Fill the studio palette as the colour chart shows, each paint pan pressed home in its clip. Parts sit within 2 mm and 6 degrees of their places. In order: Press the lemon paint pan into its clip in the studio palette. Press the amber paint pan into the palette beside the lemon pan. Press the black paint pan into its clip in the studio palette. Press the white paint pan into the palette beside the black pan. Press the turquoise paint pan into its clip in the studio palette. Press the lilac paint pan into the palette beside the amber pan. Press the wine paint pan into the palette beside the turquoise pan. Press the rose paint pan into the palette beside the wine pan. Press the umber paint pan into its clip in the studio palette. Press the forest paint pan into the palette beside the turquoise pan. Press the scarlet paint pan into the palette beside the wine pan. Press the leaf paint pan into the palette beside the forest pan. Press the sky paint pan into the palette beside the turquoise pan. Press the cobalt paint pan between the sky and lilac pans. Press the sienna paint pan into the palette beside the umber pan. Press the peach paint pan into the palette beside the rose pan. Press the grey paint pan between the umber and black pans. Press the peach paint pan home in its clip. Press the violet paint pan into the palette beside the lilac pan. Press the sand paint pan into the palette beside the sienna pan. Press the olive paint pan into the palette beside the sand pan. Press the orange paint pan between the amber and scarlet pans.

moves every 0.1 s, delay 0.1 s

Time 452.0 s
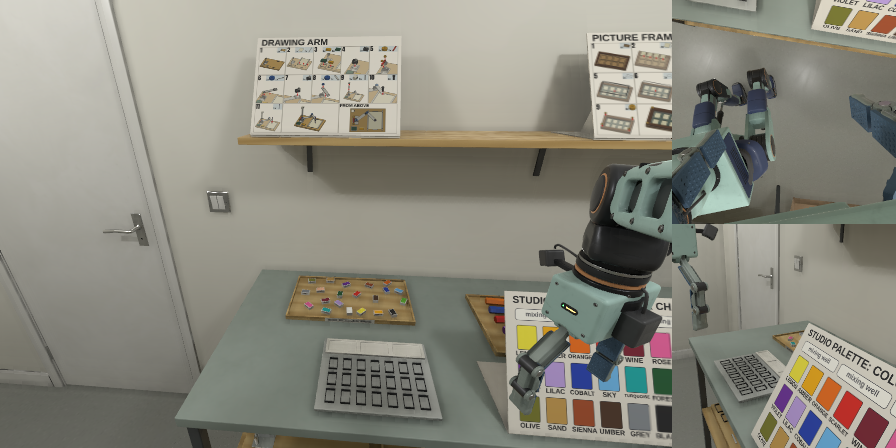C523 R581596325498600501594502533138e534511250

hold
B502501495
B508505483
B517509467
B525513453
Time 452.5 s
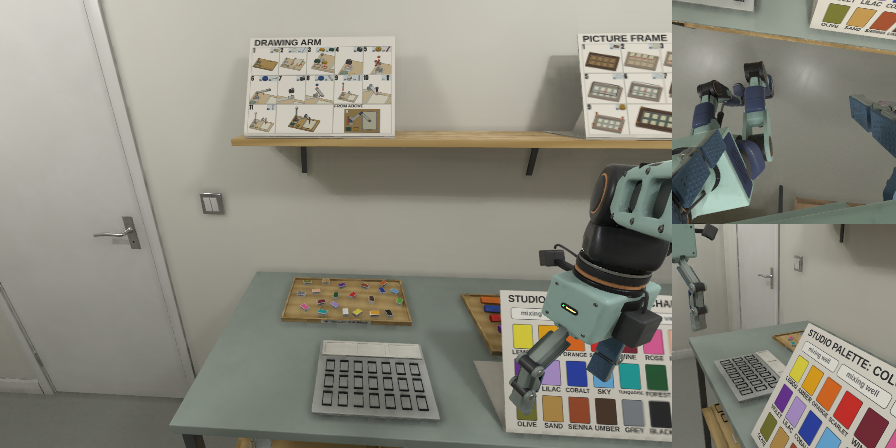C523 R581596325498600501594502533138e534511250

B530516442
B534517435
B535518432
B534517433
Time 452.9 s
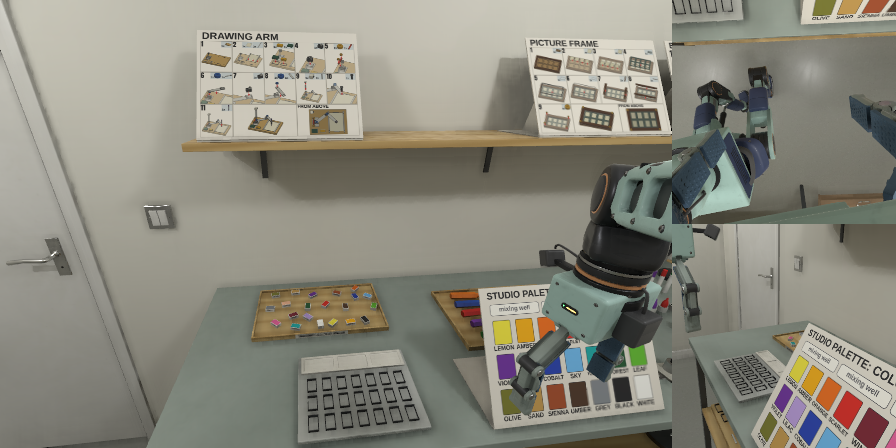C523 R581596325498600501594502533138e536511249

B531515440
B526513449
B519510463
B511506478
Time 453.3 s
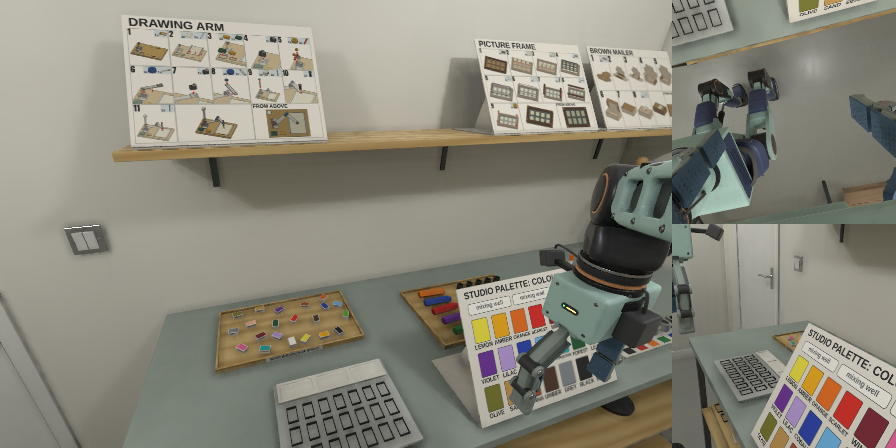C523 R581596325498600501594502533138e535511249

hold
hold
hold
hold
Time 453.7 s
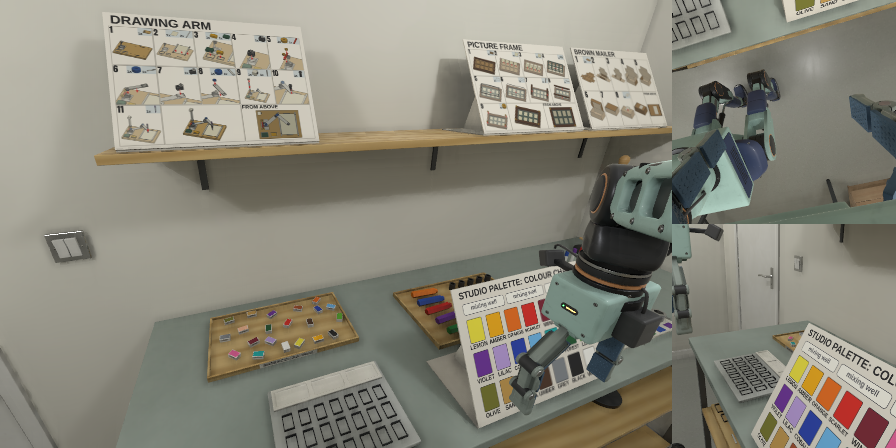C523 R581596325498600501594502533138e534511250

hold
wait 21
R498501501
hold
hold
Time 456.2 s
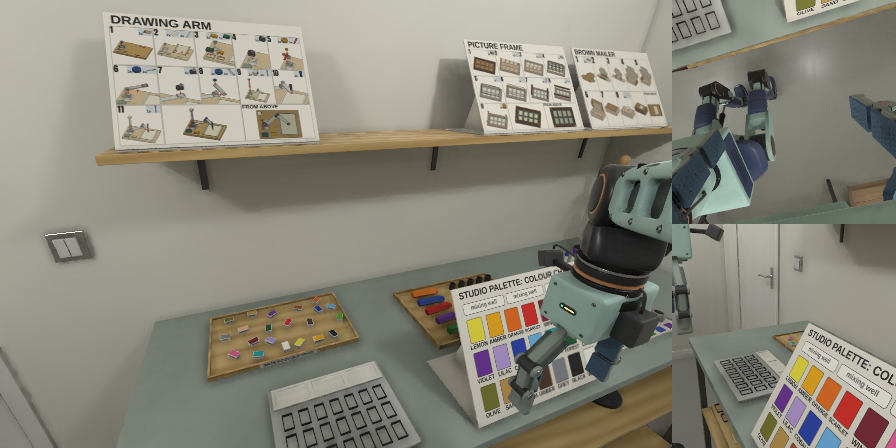C523 R581596325498600501594502533138e534511250

hold
R494501504
R485503509500501500492
R473506516500502500500
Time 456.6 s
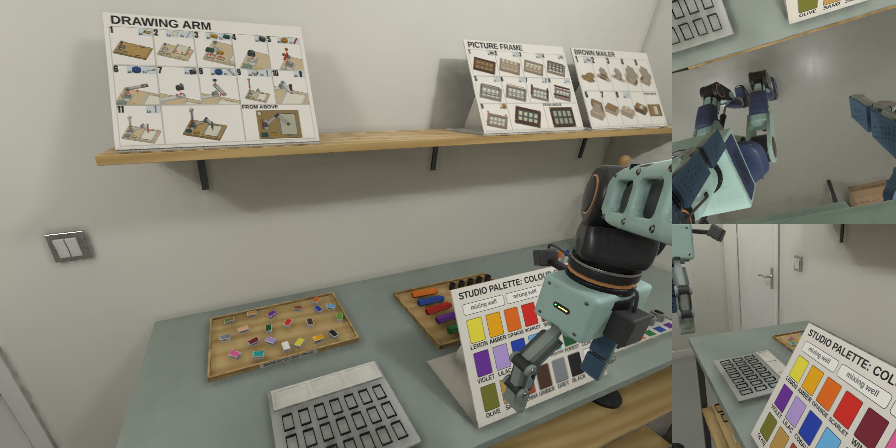C523 R579597327498600501594502533138e534511250

R462509522500503500487
R456512523500503500500
R456514522500503500493
R455516520500503501500
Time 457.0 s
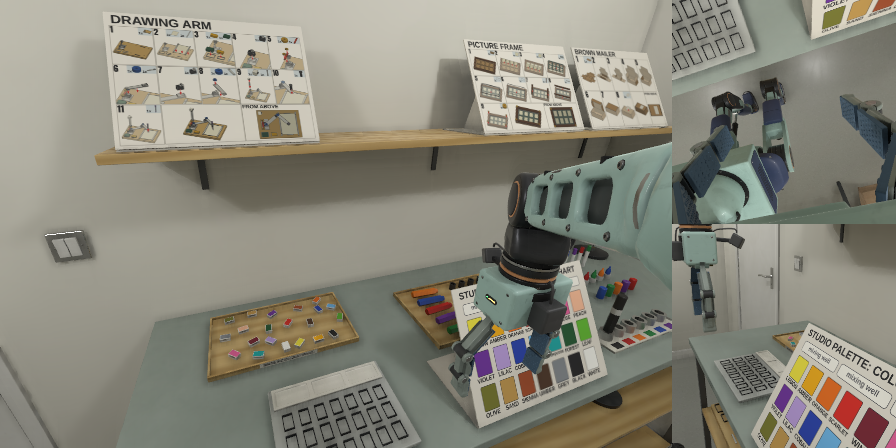C523 R562601336499600500596501529122e533511252

R455518519501503501493
R455520517501503501500
R456520516501502501493
R456521517500502501500
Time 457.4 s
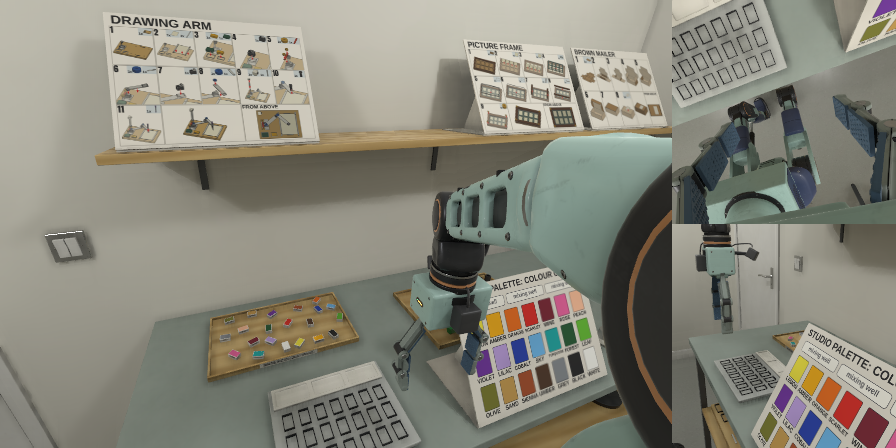C523 R542609344499600500597501524110e531510259

R457522517500503501493
R457523519501503501500
R459523521501503501493
R460524524501503501500
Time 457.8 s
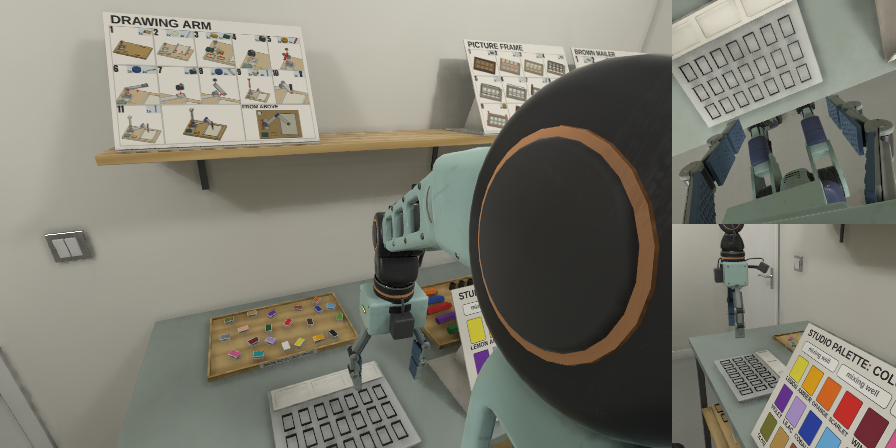C523 R524619352499600500598501520098e526509269

R462525527501503501493
R465524529500503500500
R468522530501503500497
R477515524501502501500
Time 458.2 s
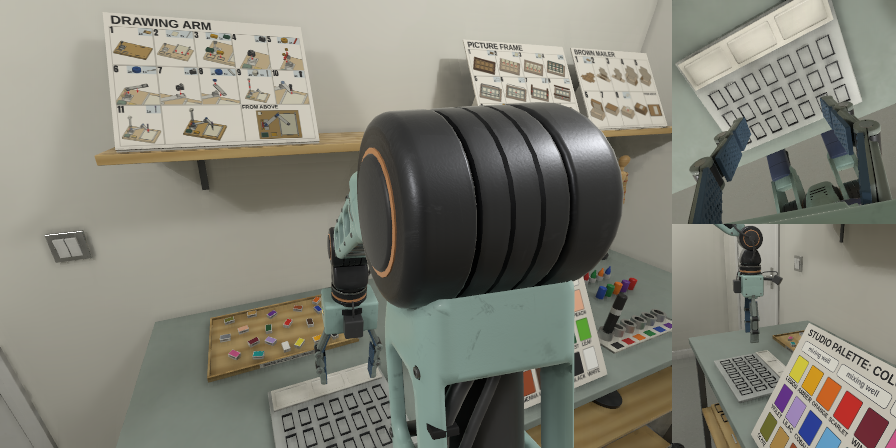C523 R507630363499600500599501515086e516512286

R486508516
R495503508
R499501503
hold
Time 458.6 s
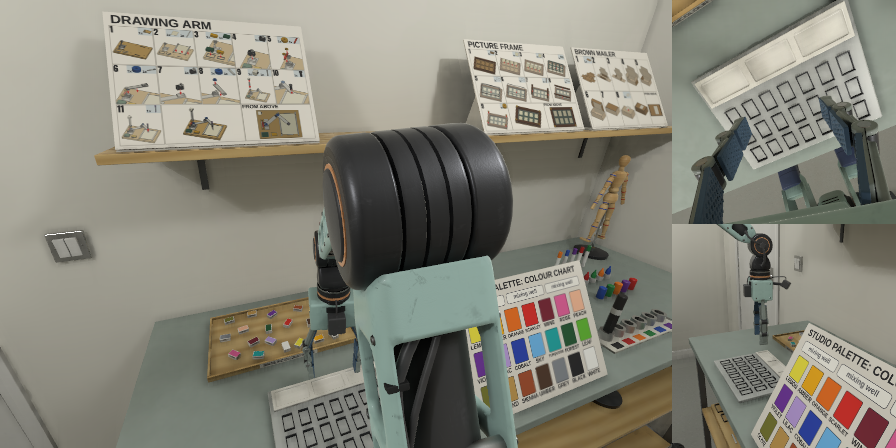C523 R502633369498600500599502514085e512515294

hold
hold
R497500506500502500497
R492500514500505500489
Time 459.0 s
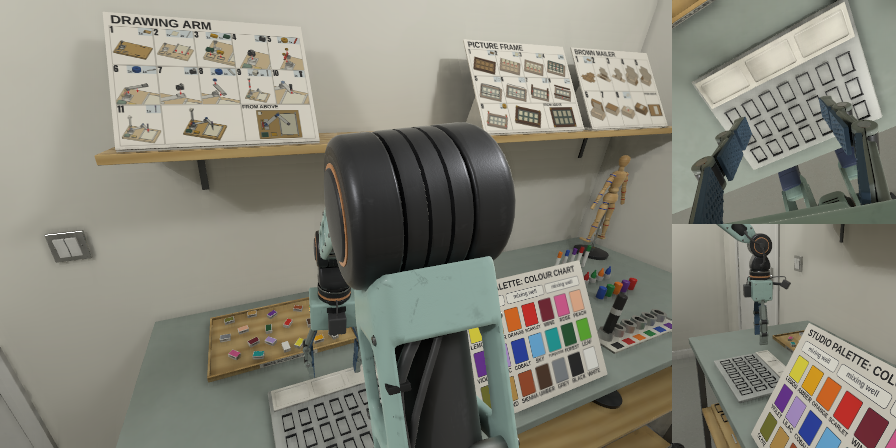C523 R502633369498600501599502514085e512515294

R485500526500509500500
R480500536500513500488
R478502541500514500500
R478505542501514500488
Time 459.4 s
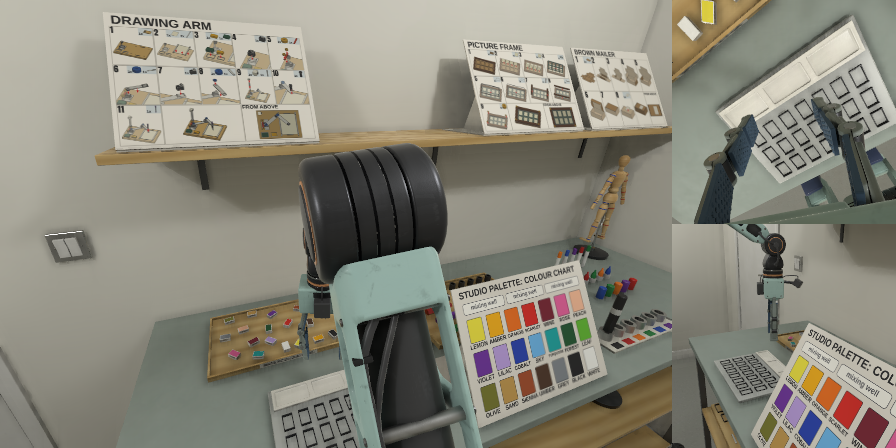C523 R495633382498600501600502498065e507520302

R478506542501515500500
R478507542501515500488
R479509541501514500500
R481512540501514501489
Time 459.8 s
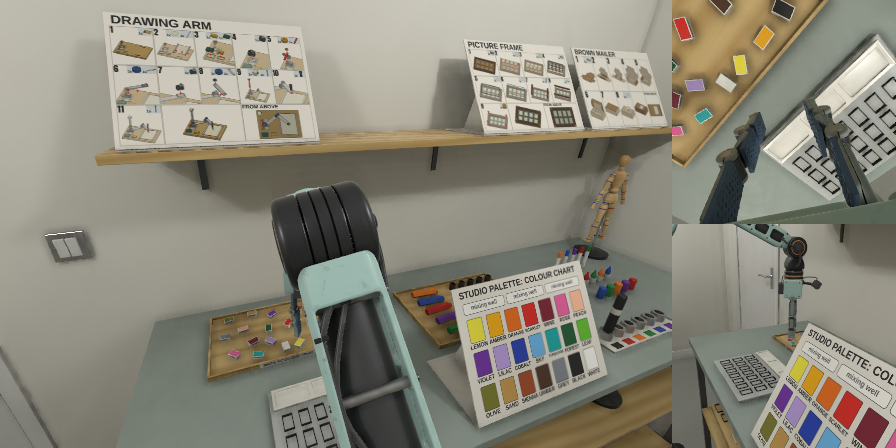C523 R485636400499600501597501476047e498531317

R483517539501514501500
R485520536501514500494
R489518525501510500500
R494513513501506501500
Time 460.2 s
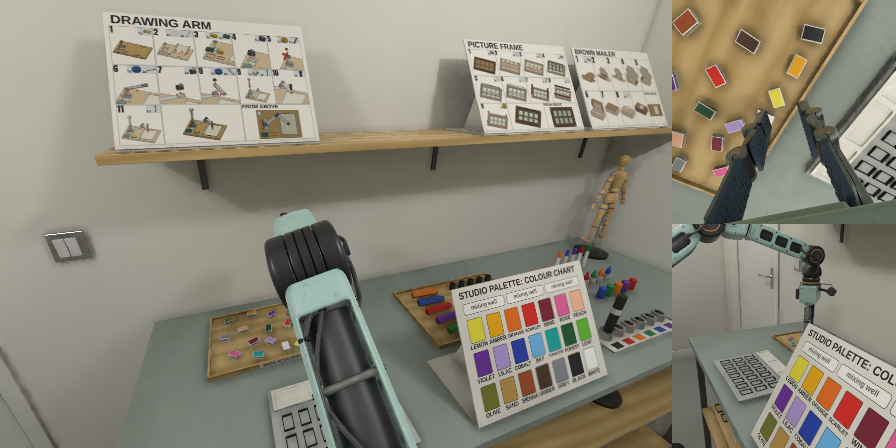C523 R478643415500600501590500457036e493547331

R498505505
hold
R500500500501500500500
hold
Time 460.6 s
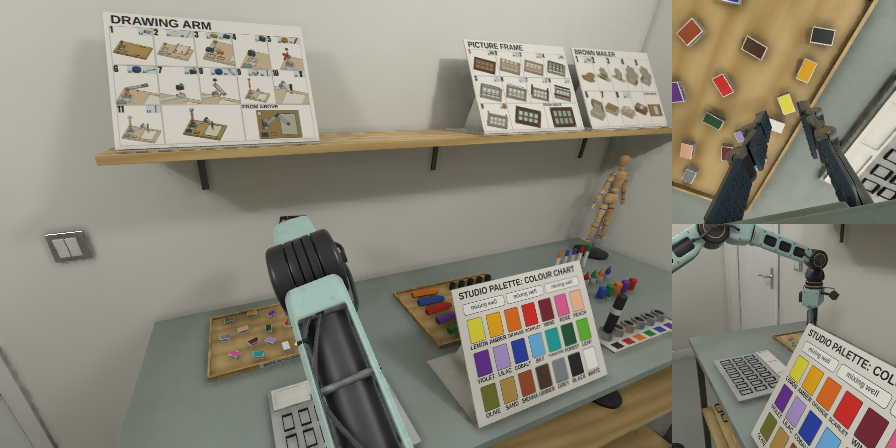C523 R477646417499600501588502453036e492552334

R500500500500500500491
R500502499
R500505499500499500500
R500508498500497500500
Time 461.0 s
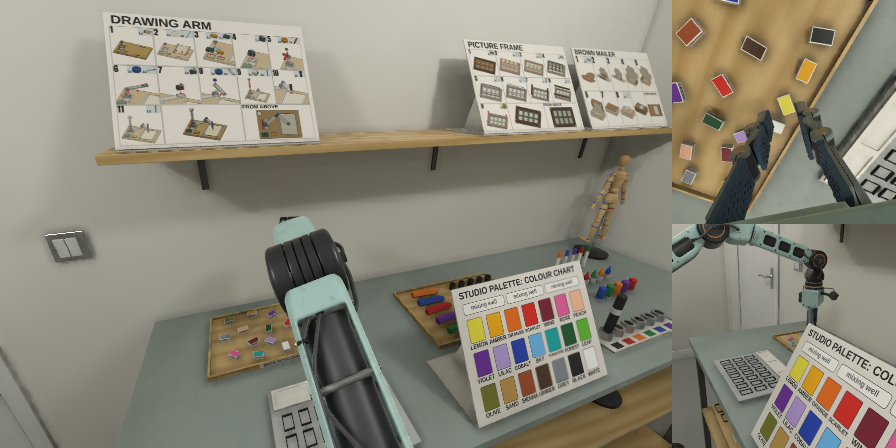C523 R477646417499600502588502453027e492552334

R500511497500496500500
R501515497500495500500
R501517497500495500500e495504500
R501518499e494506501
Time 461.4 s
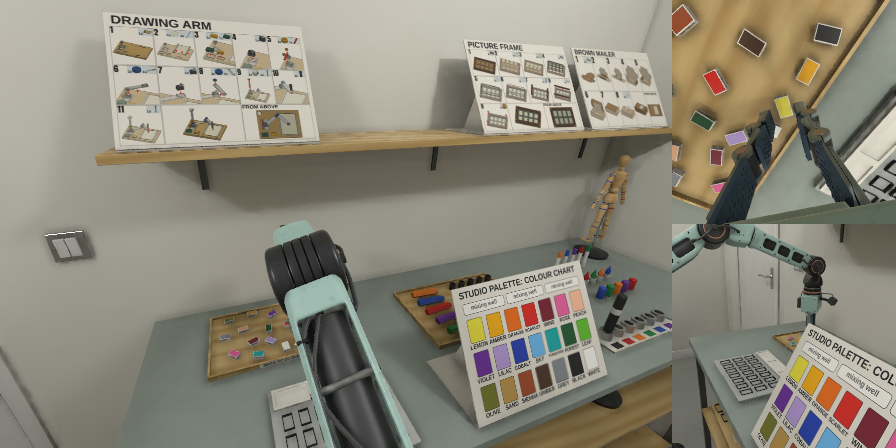C523 R477652416499600501591502459027e492552334

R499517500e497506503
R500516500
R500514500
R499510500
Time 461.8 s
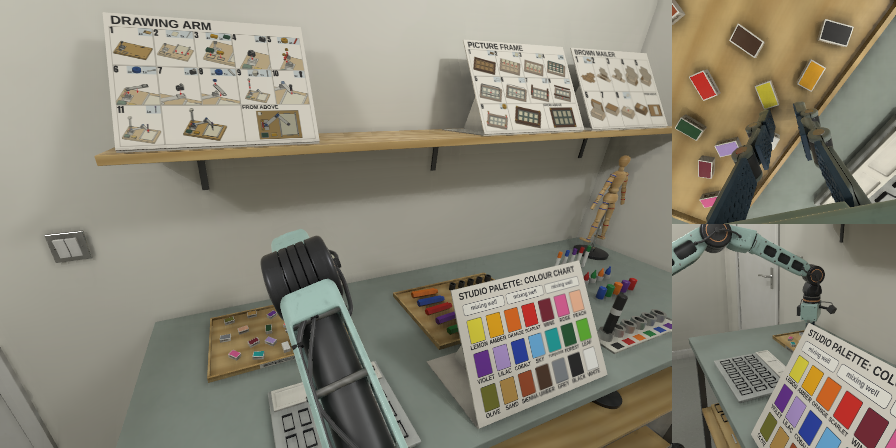C523 R477660416499600501592501461027e490555335

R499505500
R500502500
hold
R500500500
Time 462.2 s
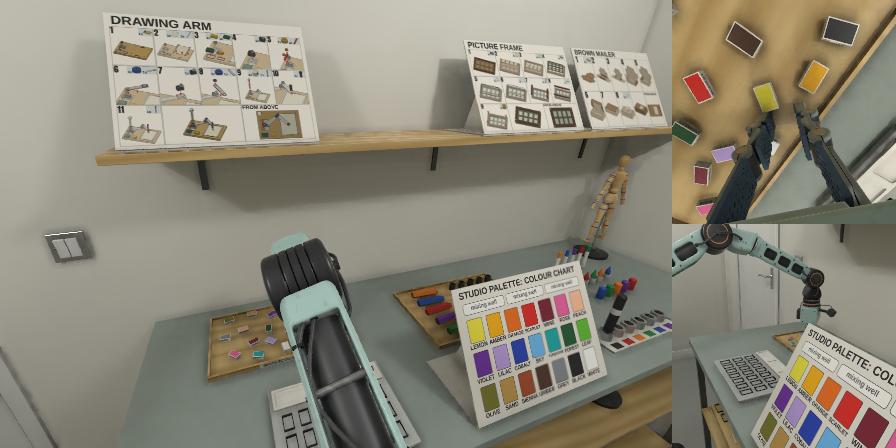C523 R477662416499600501592502460027e490556336

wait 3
R500496500
R499492500500499499500
R499490500
R500491502500499500504
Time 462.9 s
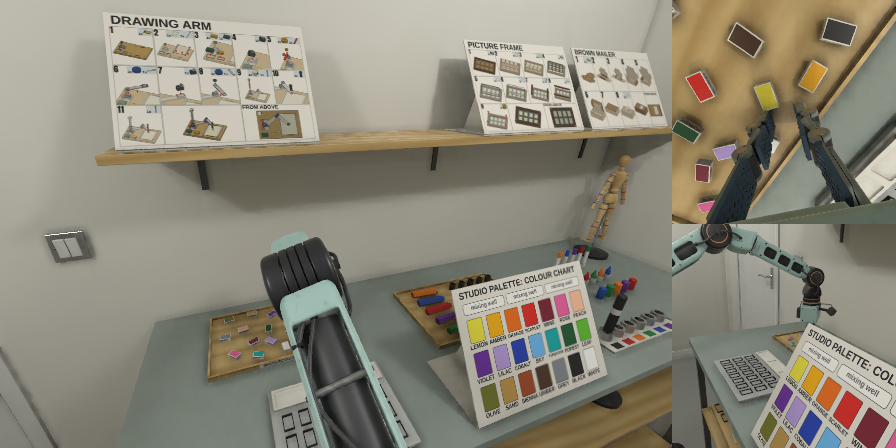C523 R477661416499600502592502461027e490555335

R501493508
R501496513500499500500
R500499516
R501501515
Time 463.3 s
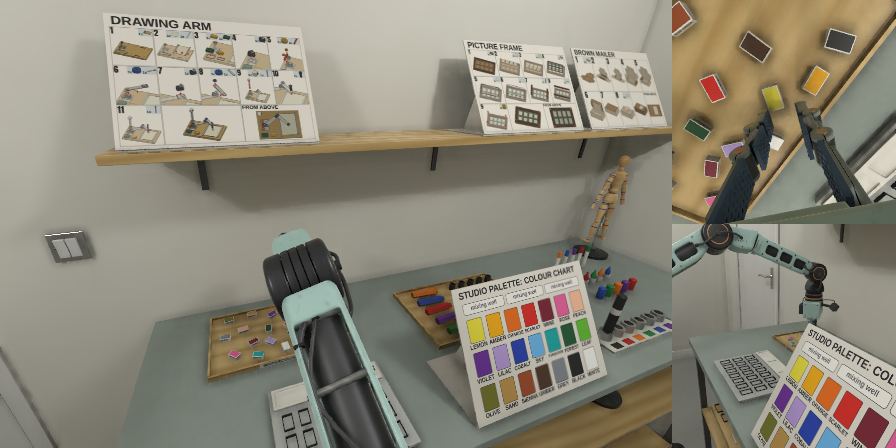C523 R477657419499600502593501462031e490557337

R501504511
R500506505500499500500
R500508501
R500508500
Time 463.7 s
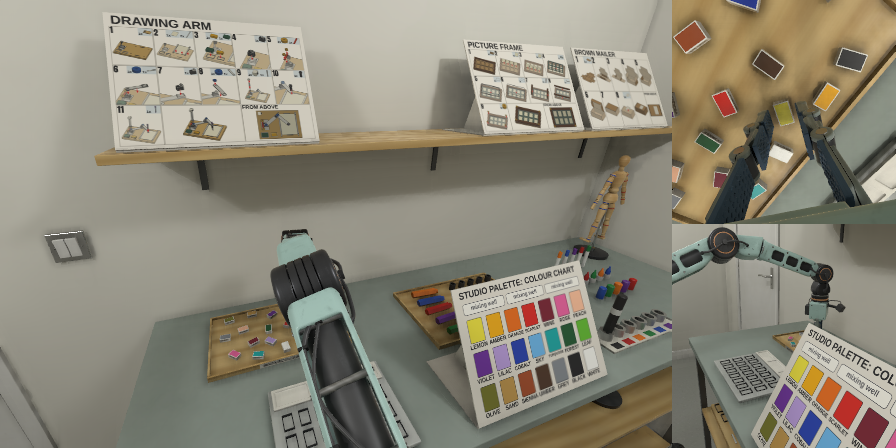C523 R477658424500600501593501463031e491563340

R500507500
R500505500
hold
hold
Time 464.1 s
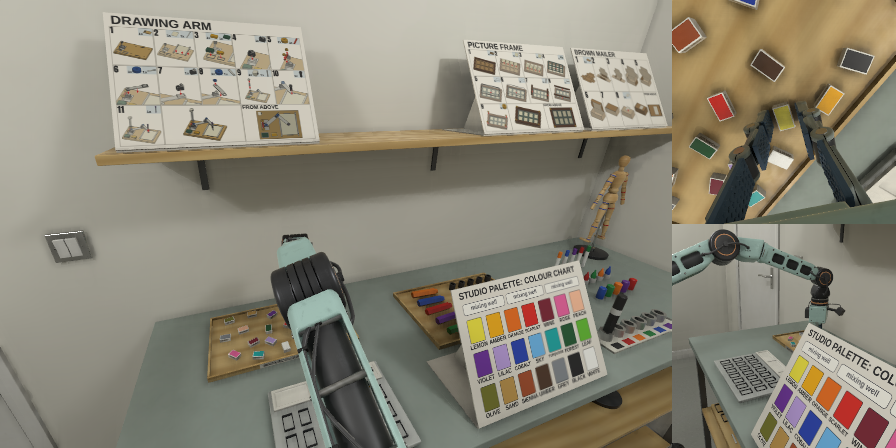C523 R477661424500600501593501463031e491564341

hold
R501500501501500501493
R501501503501499501482
hold
